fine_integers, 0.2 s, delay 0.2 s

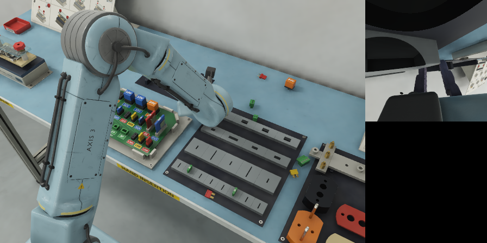R 604 14 11, 55 43 -71, -62 79 0, 24. Camera 12 -327 703, 55 39 -74, 53 -84 -5
60401,1404,1149,-7772,22569,3158,2445

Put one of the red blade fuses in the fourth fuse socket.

60405,1402,1051,-7795,22573,3155,43
